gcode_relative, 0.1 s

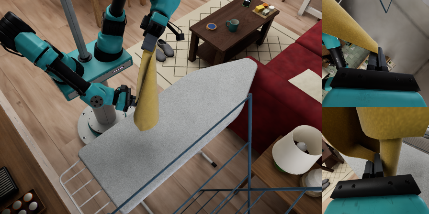R 615 -23 1073, 59 73 -33, 78 -63 1, 2. L 650 9 1410, 48 -80 -35, 53 -5 85, 2. Camera 1168 -358 2008, -43 35 -83, 63 78 0

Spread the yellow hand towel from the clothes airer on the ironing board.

T1 G91 G1 X5.9 Y-6.6 Z6.1 A-1.0 B0.8 C1.0 S0.0
T2 G91 G1 X6.1 Y8.7 Z-5.3 A-2.4 B4.4 C2.5 S0.4
